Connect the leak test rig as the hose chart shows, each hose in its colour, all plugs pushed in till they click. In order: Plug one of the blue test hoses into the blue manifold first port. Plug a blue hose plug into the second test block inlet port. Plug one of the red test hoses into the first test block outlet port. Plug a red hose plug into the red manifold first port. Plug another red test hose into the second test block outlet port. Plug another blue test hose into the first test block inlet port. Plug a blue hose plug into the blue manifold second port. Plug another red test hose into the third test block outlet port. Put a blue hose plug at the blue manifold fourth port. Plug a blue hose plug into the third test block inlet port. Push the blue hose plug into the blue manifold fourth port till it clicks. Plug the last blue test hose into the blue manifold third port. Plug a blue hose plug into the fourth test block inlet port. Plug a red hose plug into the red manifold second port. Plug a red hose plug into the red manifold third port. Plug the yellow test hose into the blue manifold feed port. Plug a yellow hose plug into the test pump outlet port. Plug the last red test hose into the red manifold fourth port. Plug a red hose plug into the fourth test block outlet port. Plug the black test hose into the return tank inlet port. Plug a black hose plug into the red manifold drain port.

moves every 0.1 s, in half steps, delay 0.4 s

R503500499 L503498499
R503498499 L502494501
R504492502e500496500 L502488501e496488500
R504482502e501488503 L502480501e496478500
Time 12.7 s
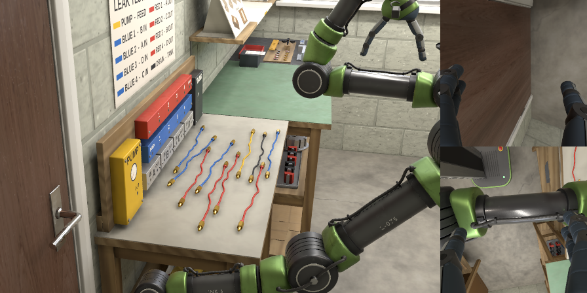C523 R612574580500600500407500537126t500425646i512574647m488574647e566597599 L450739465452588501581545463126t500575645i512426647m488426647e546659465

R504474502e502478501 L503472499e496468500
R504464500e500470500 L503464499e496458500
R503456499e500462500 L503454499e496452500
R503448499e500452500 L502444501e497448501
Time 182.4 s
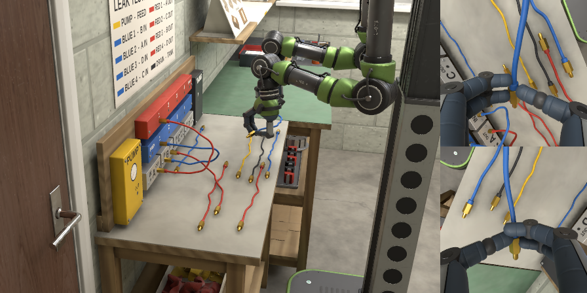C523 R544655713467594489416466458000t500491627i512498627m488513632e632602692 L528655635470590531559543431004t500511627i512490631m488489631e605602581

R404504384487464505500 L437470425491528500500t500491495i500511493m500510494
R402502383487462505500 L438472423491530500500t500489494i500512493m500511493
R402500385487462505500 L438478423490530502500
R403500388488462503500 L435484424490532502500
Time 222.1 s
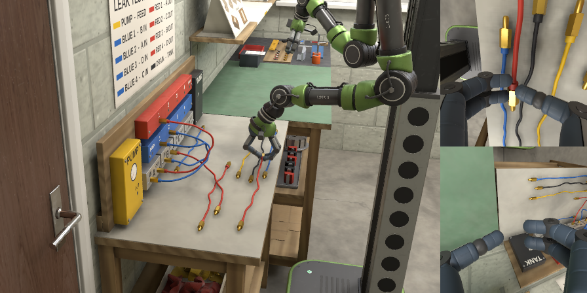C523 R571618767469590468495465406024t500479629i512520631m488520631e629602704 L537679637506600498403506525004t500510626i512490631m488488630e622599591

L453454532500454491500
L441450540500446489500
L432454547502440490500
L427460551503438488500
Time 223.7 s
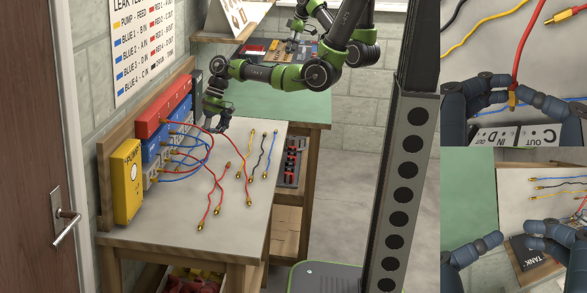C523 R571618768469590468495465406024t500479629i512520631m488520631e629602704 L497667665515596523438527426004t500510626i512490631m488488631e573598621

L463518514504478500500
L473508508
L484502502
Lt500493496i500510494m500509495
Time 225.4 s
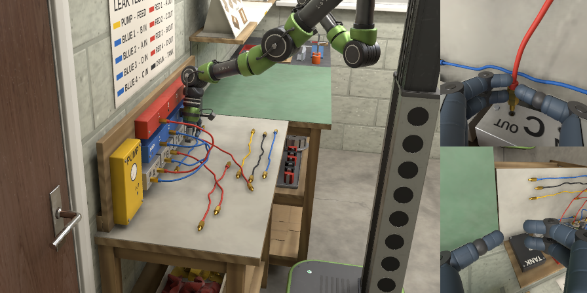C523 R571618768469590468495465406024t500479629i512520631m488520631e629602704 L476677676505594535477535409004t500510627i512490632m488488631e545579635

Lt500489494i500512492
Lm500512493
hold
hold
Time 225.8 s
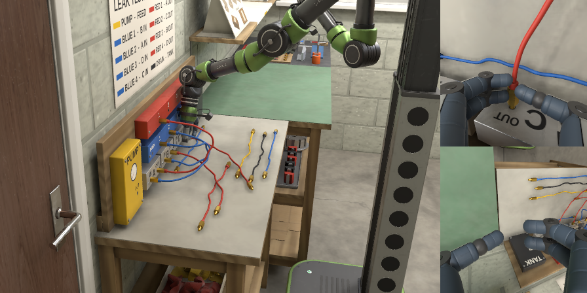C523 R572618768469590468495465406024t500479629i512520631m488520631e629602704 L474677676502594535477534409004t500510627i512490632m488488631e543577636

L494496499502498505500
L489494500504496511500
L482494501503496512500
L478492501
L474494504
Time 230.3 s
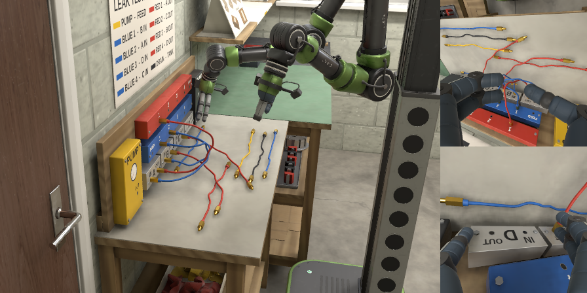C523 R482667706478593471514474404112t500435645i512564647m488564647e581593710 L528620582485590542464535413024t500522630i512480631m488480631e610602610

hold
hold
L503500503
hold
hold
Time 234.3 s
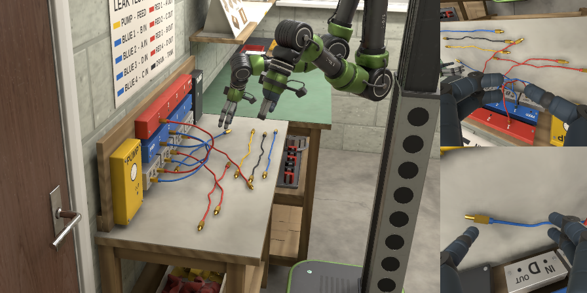C523 R508673706473595486471478407094t500443645i512554646m488554646e602600709 L529618579485590542464534413024t500522630i512480631m488480631e609602611

R503506519498570490500
R502506516496570489500t500508494i500493494m500493494
R502506516496570489500t500506493i500495493m500495493
R502504516493570491500t500508489i500492489m500492489
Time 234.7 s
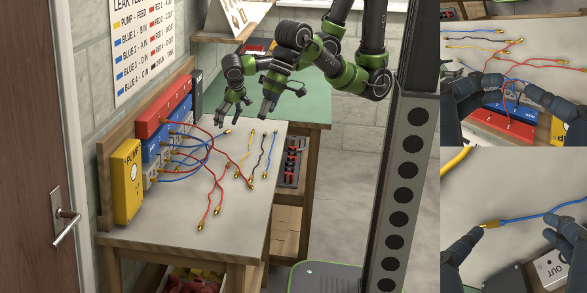C523 R508674709475597498434481427079t500451646i512547646m488547646e594598708 L529618579485590542464534413024t500522630i512480631m488480631e609602611

R504504517493570491500t500506496i500499500m500499500
R503504519492572492500t500507498i500496499m500496499
R503506519492572494500t500504495i500496495m500496495
R503506519491572496500t500506494i500490492m500490492
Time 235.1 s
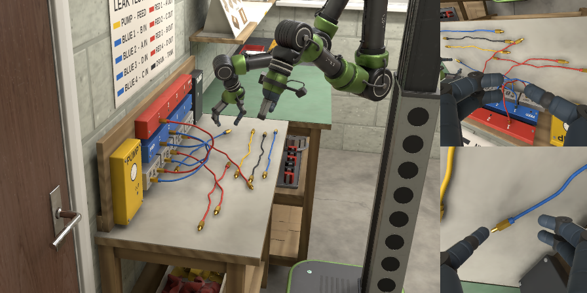C523 R508675712482598505409485462062t500460640i512538641m488538641e585595709 L529618579485590542464534413024t500522630i512480631m488480631e609602611

R503504519489570495500t500507495i500491494m500491494
R505504519489568495500t500508498i500492498m500492498
R505502518490560498500
R504502515492548499500t500505500i500495500m500495500
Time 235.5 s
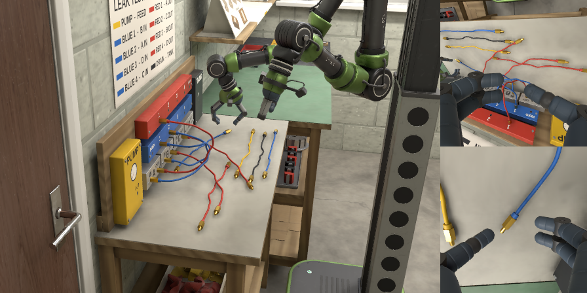C523 R508676715489599508401489504048t500467635i512533636m488533636e579592712 L529618579485590542464534413024t500522630i512480631m488480631e610602611

R503500508496530500500t500503498i500498499m500498499
R503500503t500507496i500495498m500495498
Rt500502499i500499500m500499500
Rt500503500i500498500m500498500
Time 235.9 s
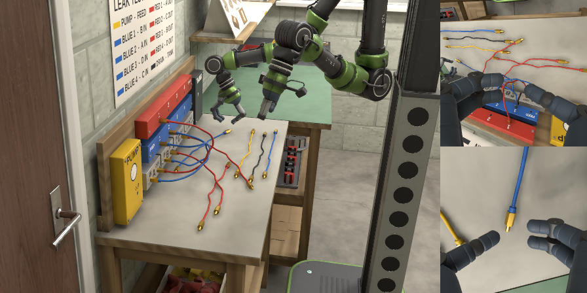C523 R509677718495600505410493543031t500476630i512523630m488523630e577591716 L529618579485590542464534413024t500522630i512480631m488480631e610602611

Rt500497502i500501501m500501501
Rt500498502
R498516495500508500500
R491544481499524502500
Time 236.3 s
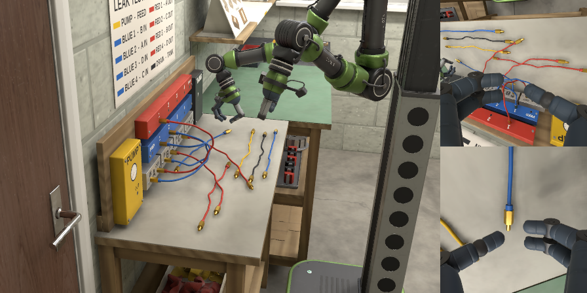C523 R509678719495600504417494555021t500481627i512519630m488519630e578591718 L530618579485590542464534413024t500522630i512480631m488480631e610602611

R489562476499530502500
R492558479499524502500
R498542490
R502526496
R504516500500500500500
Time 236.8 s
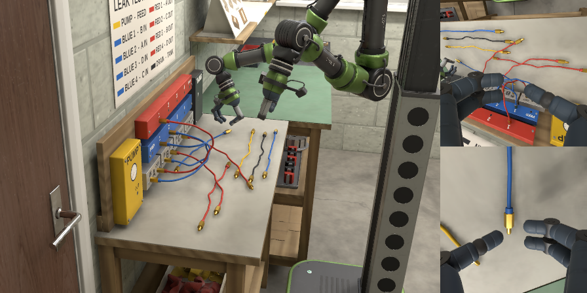C523 R508680718495600504420494559024t500479630i512520630m488520630e576590718 L530618579485590542464534413024t500522630i512480631m488480631e610602611

R504512502
hold
Rt500497503
Rt500502503i500496501m500496501
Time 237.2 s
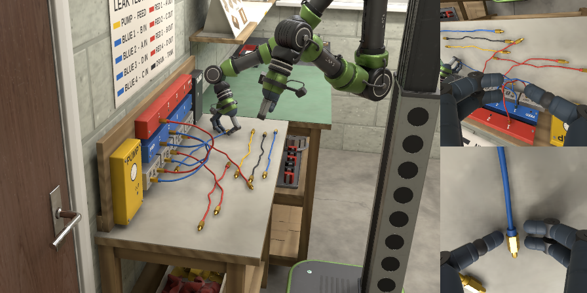C523 R507688715496600504426494567023t500480628i512520630m488520630e569586718 L529618579485590542464534413024t500522630i512480631m488480631e610602611

hold
Ri500495500m500495500
Rt500502503i500495500m500495500
Rt500502503i500495500m500495500
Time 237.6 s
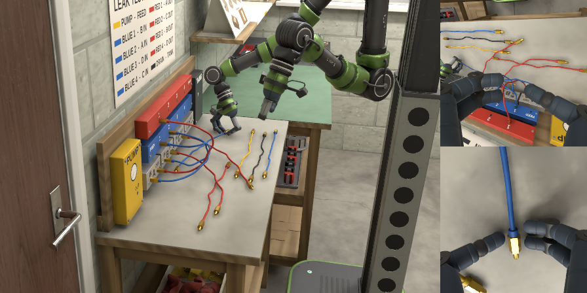C523 R507689715496600504426494567022t500481627i512520630m488520630e567584718 L530618579485590542464534413024t500522630i512480631m488480631e609602611

R502504505t500499503i500495500m500499500
R504500506t500496503i500495500
R505496504t500498501i500499499m500499499
R506488502t500504498i500497497m500495497
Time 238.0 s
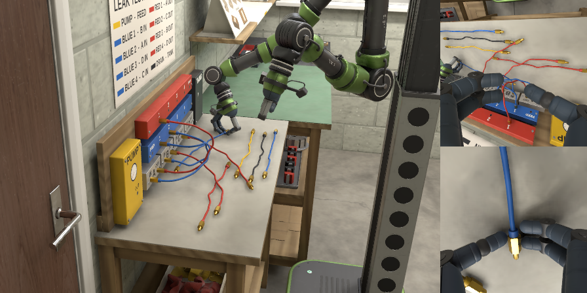C523 R507689714496600504426494567014t500484627i512515631m488515631e567584718 L530618579485590542464534413024t500522630i512480631m488480631e609602611

R506480501t500511495i500494496m500491496
R503464499t500514491i500492495m500489494
R503450499t500510494i500492496m500491496
R500450500i500490494m500489494
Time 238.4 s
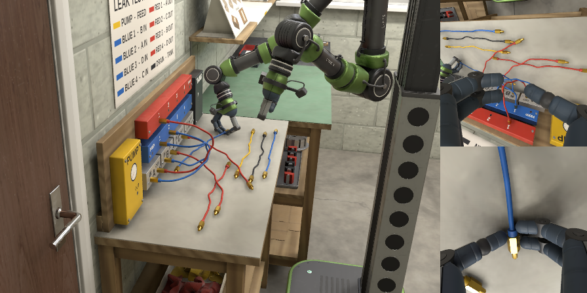C523 R507688715496600504426494567012t500484628i512511631m488514631e569585718 L529618579485590542464534413024t500522630i512480631m488480631e609602611

R502466501t500508496
hold
hold
hold
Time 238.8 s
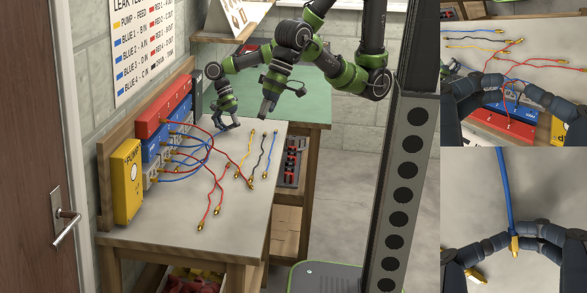C523 R507684715495600504426494567005t500489626i512510630m488512630e574589717 L530618579485590542464534413024t500522630i512480631m488480631e610602611

hold
R509494500 L502504510
R518490499 L499510523
R534482497 L494524548500498500500
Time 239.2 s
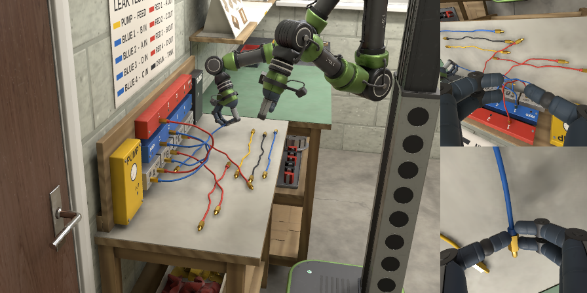C523 R507679715496600505426494567005t500489626i512510630m488511630e576590717 L529618579485590542464534413024t500522630i512480631m488480631e609602611

R549476497 L489536570498496499500
R569472497501502498500 L484552591496494498500
R586472494503506499500 L479560604496492498500
R602478490507512499500t500508497i500490494m500489493 L476564616494490498500
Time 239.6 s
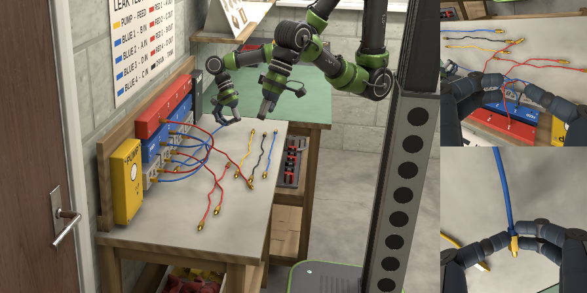C523 R508679715496600504426494567005t500489626i512510630m488511630e578591717 L529619581485590542464534413024t500522630i512480631m488480631e610602611

R615486487510518498500 L473566621494486498500
R626492487513522495500 L473568626493482497500
R632494488515526491500 L475570629491478496500
R636498489514526489500 L475568633490476493500
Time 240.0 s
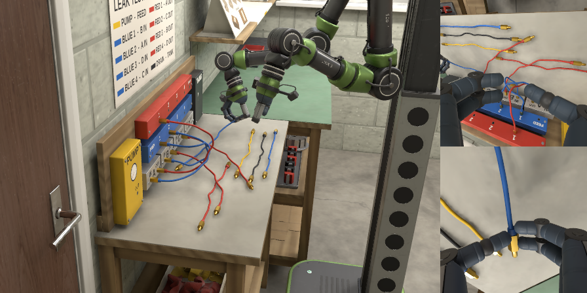C523 R518675714496600505427494568005t500489626i512510630m488511630e591597716 L526627594485591539467533412024t500522630i512480631m488480631e618601610

R635502491510526487500 L472564634490474493500
R634504493509524484500 L473564637489470491500
R632502492510524482500 L477566638490468489500
R632504492509522480500 L479566633489466486500
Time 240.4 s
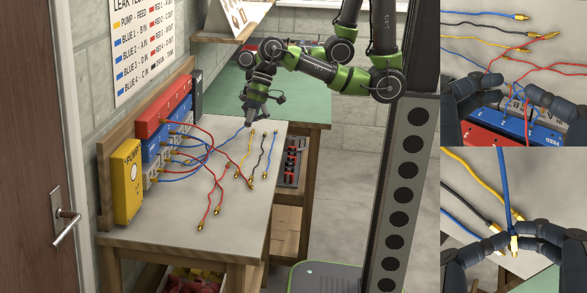C523 R539673712499599513435490576005t500489627i512509630m488511630e613602713 L521639616484593534477529407024t500522630i512480631m488480631e617601602

R632506492509522480500 L478564626489464484500
R624502491507520479500 L476562620489462484500
R611498491504518480500m500488492 L474560615492462483500
R584496493502514486500 L475556607494464484500
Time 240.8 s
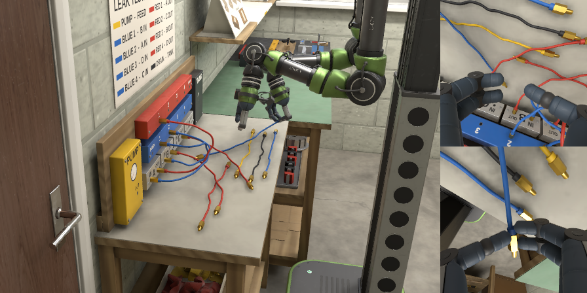C523 R562673711510598518446490584005t500489627i512509630m488511630e632603712 L516651639484596524495523403024t500522630i512480631m488480631e602603603

R557496494500510489500 L477550593494468484500
R530498496 L484538572495474487500
L492526549496480489500
R505500498501500498500 L498512525
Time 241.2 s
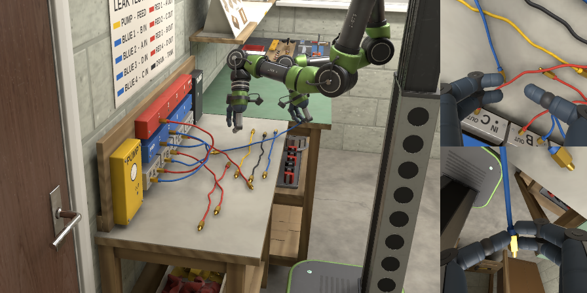C523 R583673710524595521456492589005t500488627i512509630m488511630e647600712 L512662660488598514518516403024t500522630i512480631m488480631e583601617

L502504510499494497500
hold
hold
R501498498 L501498498
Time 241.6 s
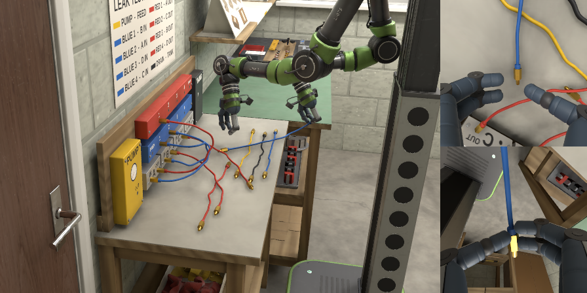C523 R591673710529594520460493591005t500488627i512509630m488511630e651599711 L508670674494599509535510407024t500522630i512480631m488480631e569594631

hold
hold
hold
R501500498 L500498496
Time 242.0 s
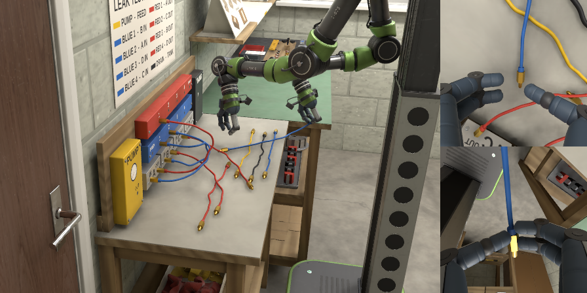C523 R591673710529593520459493591005t500488627i512509630m488511630e651599712 L508670675495600508538509408024t500522630i512480631m488480631e568593632

R502500496
hold
Rt500507497i500490493m500488491
R501498498
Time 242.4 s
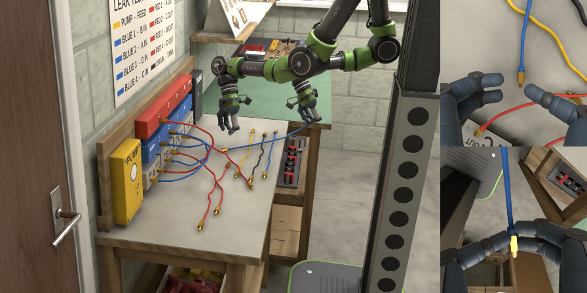C523 R591673710529593520459493591005t500488627i512509630m488511630e651599712 L508670675495600508538509408024t500522630i512480631m488480631e568593632

hold
hold
L501526494498496499500
L500552491499492497500
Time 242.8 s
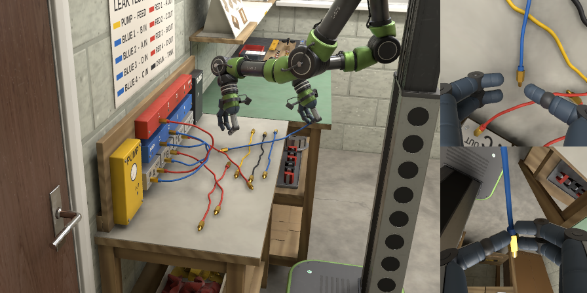C523 R591673709529593520459493591005t500488627i512509630m488511630e651599712 L508670675495600508538509408024t500522630i512480631m488480631e568593632

L499570487497490497500
L501572487497488497500
L501562492
L502550496
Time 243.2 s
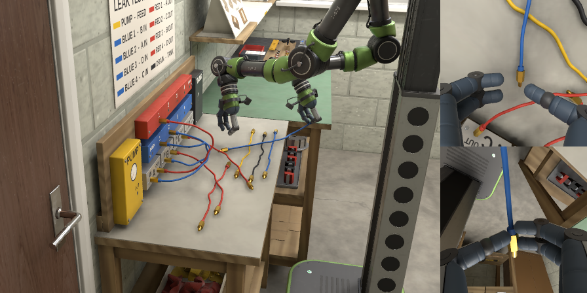C523 R591673709529593520459493591005t500488627i512509630m488511630e651599712 L508671675495600508538509408024t500522630i512480631m488480631e567593632

L503534499
L504520500
L504512500
L505510498
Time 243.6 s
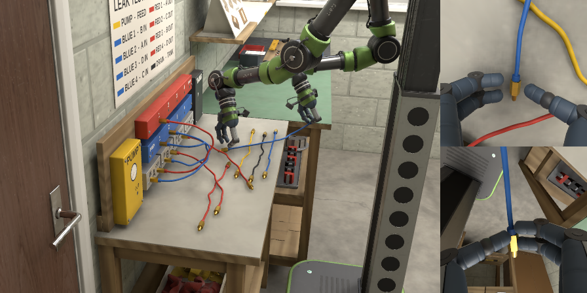C523 R591673709529593520459493591005t500488627i512509630m488511630e651599712 L508684673497600506544506410024t500522630i512480631m488480631e561589636

Lt500500501
Lt500497501i500505500m500504500
Lt500497502m500505500
Li500505500m500505500
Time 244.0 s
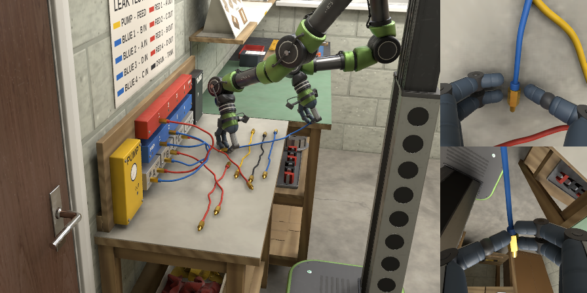C523 R591673709529593520459493591005t500488627i512509630m488511630e651599712 L508688673497600505544506411024t500521629i512480631m488480631e558586639

Lt500497502i500506500m500505500
Lt500497502i500505500m500505500
Lt500500502i500506500m500501500
Rt500507498m500487490 Lt500503502i500506500m500499500
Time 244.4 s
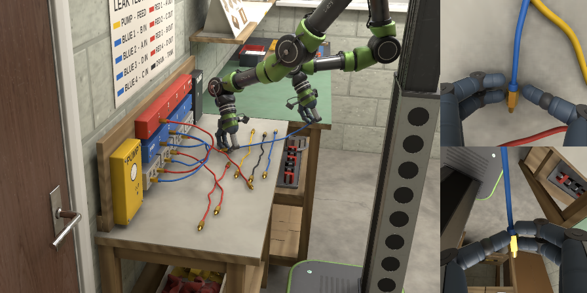C523 R591673709529593520459493591005t500488627i512509630m488511630e651599712 L508688673497600505544506411018t500518628i512483631m488483631e558586639

L501504498t500502501i500501499m500501499
L501502498t500496499i500504497m500506498
L502498496t500490496i500507495m500510496
L503492497t500487493i500510494m500512494
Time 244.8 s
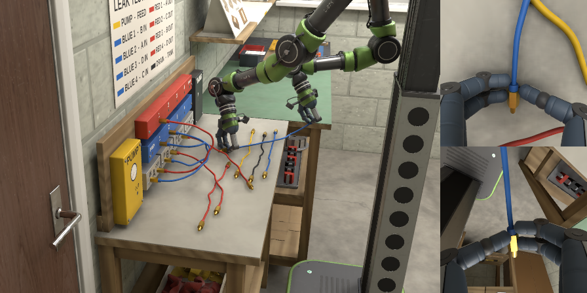C523 R591673709529593520459493591005t500488627i512509630m488511630e651599712 L508688673497600505544506411011t500515628i512489631m488486631e558586639

L503482497
L505472498t500490494
L508458501t500494498i500507496m500508497
L514448502m500507496
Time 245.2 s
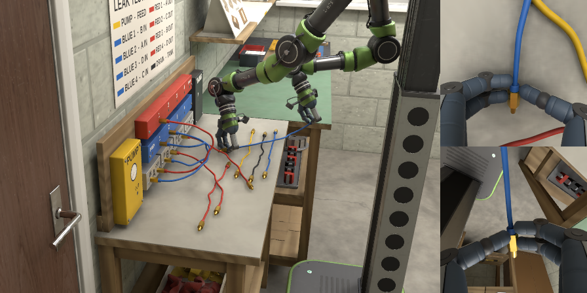C523 R591673709529593520459493591005t500488628i512509630m488511630e651599712 L508688673497600506544506411008t500514628i512491630m488488630e558586639

L512456503t500495498
Lt500494497i500508495m500508495
Lt500494498m500508496
hold
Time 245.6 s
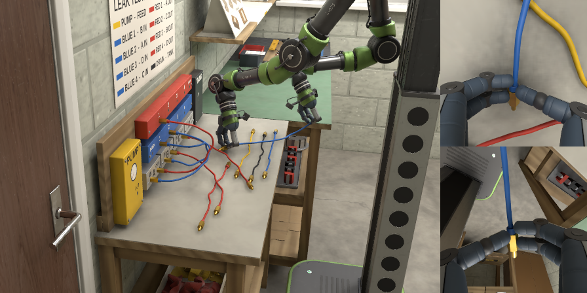C523 R591673709529593520459493591005t500488628i512509629m488511630e651599712 L508684673497600506544506411004t500511625i512492630m488489630e562589636

L501498498
hold
hold
R495498496501496503500 L496490498500504500500
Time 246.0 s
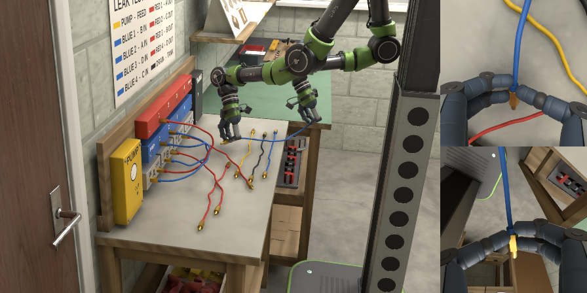C523 R591673709529593520459493591005t500487628i512508629m488510630e651599712 L510679673497600506544507411004t500511626i512491631m488489631e565591634

R487498494502490505500 L487478499501508503500
R469494491505478509500 L471462501501514503500
R455490489505466513500t500508496i500491495 L460448498502520505500
R439488484507452518500 L451436496504526506500
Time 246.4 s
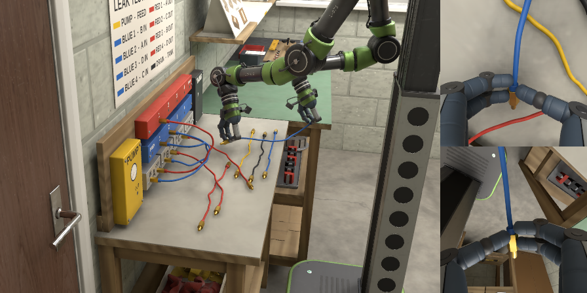C523 R591673709529593520459493591005t500487628i512508629m488510630e651599712 L510679673497600506544506411004t500511626i512491631m488489631e565592634

R430486480507442523500 L449434491503528508500
R423484477507438525500 L452436490501526507500
R422482479504436526500 L459442489501522507500
R421484481501434522500 L465450489502520505500
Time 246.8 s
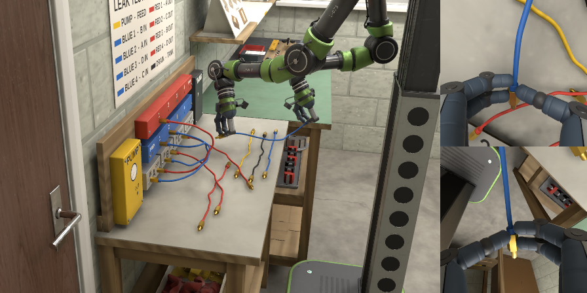C523 R585672708521594526447488584005t500488628i512508629m488510630e649599714 L504672673496600507536508407004t500511626i512491631m488489631e565591634

R420484483502434520500 L471456487503516503500
R423484482501432518500 L475462487503516503500
R425484482500432515500 L479466484503514503500
R427486481499430513500 L479472482503512503500
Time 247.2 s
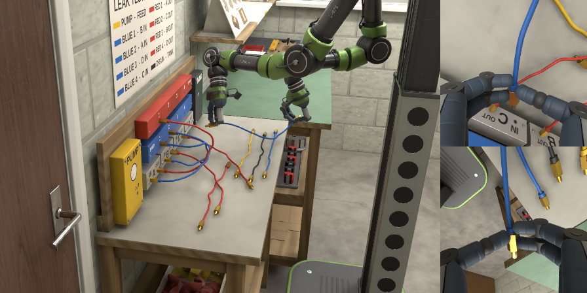C523 R571670705496595532423476559005t500487628i512508629m488510630e643601717 L496662672493599509521511403004t500511626i512491631m488489631e564592632

R425486482498430510500 L480476480501510503500
R420488483498430506500 L483478479501510503500
R414486482497430503500 L485482480501510503500
R412486481496432500500 L486488481501508503500
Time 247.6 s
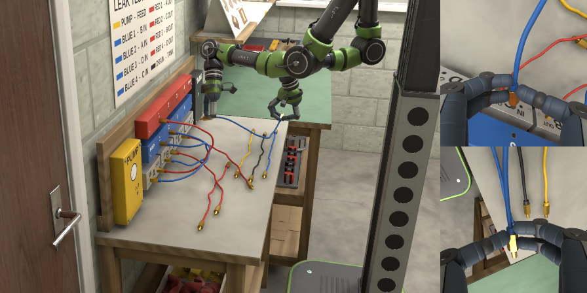C523 R556667702474593526409468524005t500487628i512508629m488510630e638602717 L491655670492599512512513402004t500511626i512491631m488489631e564592631

R412486481494432498500 L486494481501508503500
R415486480494432499500 L488500482501506503500
R418486482490432502500i500493495m500487489 L490504483501508503500
R421488485489432504500 L490510483501508503500
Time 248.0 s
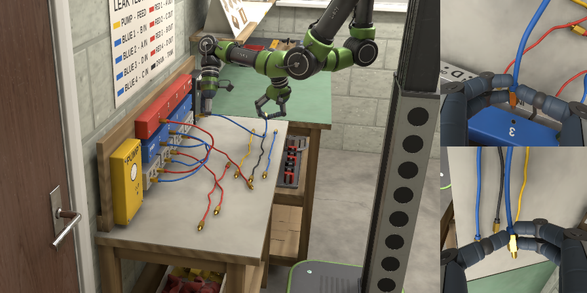C523 R542665699463592510408465486005t500487628i512508629m488510630e630603715 L488652667492599513506514401004t500511626i512491631m488489631e564592629

R423488491487434505500 L487516484501510503500
R422486490487434505500 L487526484503510503500
R420484489486432503500 L487536484503514503500
R419482486486430503500 L487556484505518504500
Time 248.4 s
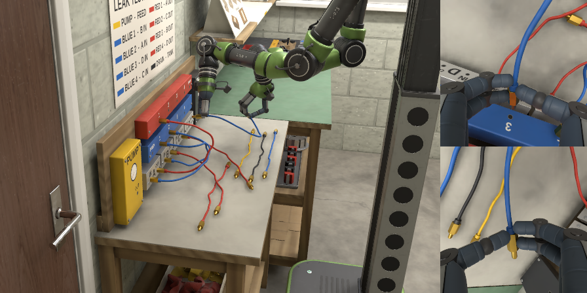C523 R527663695463592491420463452005t500487628i512508629m488510630e619603711 L486652664491599514501514401004t500511626i512491631m488489631e564593627

R420482489487432501500t500509495i500493497 L486572483505522504500
R424486489487438499500 L485584485507526505500t500493497m500509495
R432490492490444498500 L481586488507528505500t500492496i500510494m500510494
R449492493492458499500 L477572492507524505500t500491495m500511494
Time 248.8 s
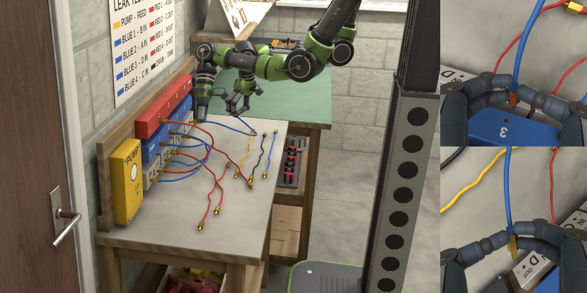C523 R513661693470590469446457428005t500487628i512508629m488510630e607602710 L483657661491598516494516401004t500511626i512491631m488489631e564593626

R467492495494472499500 L475554498505518504500t500490494i500511493m500512493
R485494495497486501500 L476528500503510503500
R494494498 L480510502
hold
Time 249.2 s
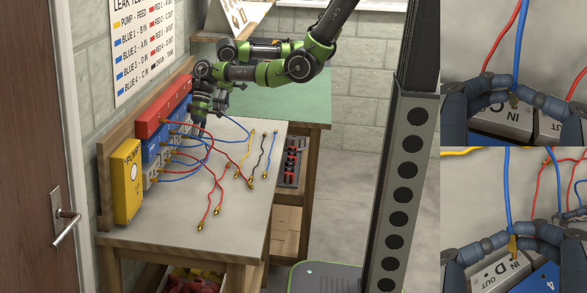C523 R500659690485587454474451417005t500487628i512508629m488510630e592597709 L480672659491597521478519404003t500510626i512492631m488489631e563593624

Lt500493497i500508495m500510495
R503498499500500500500 Lt500494497m500509495
hold
Ri500494497
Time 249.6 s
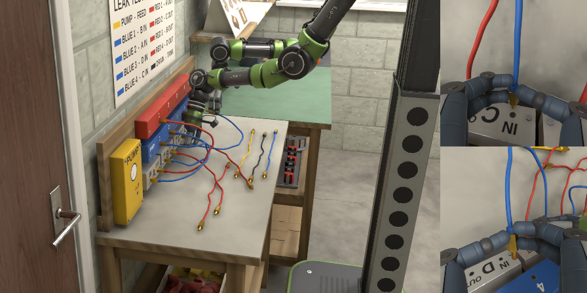C523 R496658690489586451482450416005t500487628i512508629m488510630e586595709 L475677659492597523472520406003t500510626i512492631m488489631e559591625

hold
hold
hold
R504498502
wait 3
L497498503500500504500
L489498504503500508500
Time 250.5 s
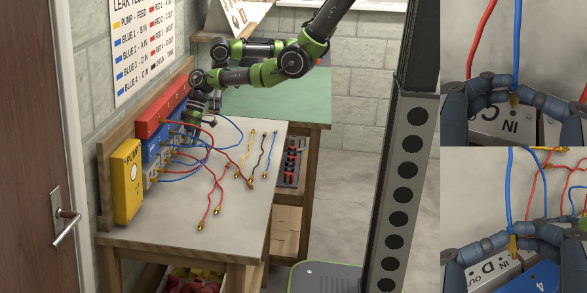C523 R496658690489586451482450415005t500487628i512508629m488510630e585595709 L475677659491597523472520406003t500511627i512492631m488489632e558590626

R503498499i500495498 L487498505
L486496503
L485496504
L486498503
